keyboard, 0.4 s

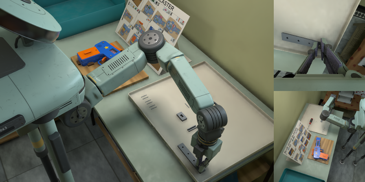R 200 972 608, 0 100 1, 70 1 -71, 8. Base. Camera 1004, -2 71 71, 100 3 0

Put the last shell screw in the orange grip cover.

> r31 x8
